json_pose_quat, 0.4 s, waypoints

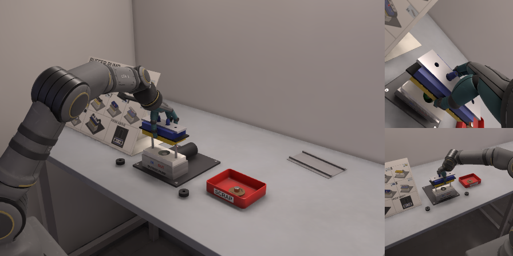R 577 149 988, 0 0 -100, 99 12 0, 52, tips 13 7 105, 19 71 105, 4 72 105. Base. Camera -79 -747 1459, 60 70 -38, 76 -65 0
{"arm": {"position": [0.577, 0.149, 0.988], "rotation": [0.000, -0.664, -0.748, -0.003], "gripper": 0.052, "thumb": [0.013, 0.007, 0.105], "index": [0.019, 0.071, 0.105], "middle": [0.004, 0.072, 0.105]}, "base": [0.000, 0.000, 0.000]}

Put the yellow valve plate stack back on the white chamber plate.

{"arm": {"position": [0.576, 0.149, 0.978], "rotation": [0.000, -0.664, -0.748, -0.002], "gripper": 0.037, "thumb": [0.016, 0.042, 0.096], "index": [0.018, 0.049, 0.101], "middle": [0.004, 0.060, 0.103]}}
